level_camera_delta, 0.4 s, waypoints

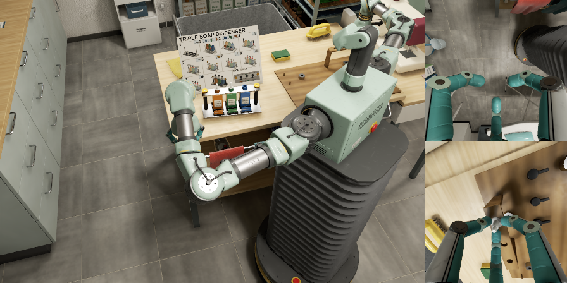R 724 1092 1687, 4 99 13, -54 13 -83, 20, tips 0 -18 146, 16 9 147, -15 9 147. L -123 916 814, 0 100 0, 73 0 68, 44, tips 0 30 132, 26 -15 133, -26 -15 133. Base. Camera 1231, -3 74 67, 100 4 0

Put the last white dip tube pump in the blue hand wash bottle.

R500492499500500500480t500508500i493496500m507496500 L500500500500500500499t500500500i500500500m500500500 B500500500
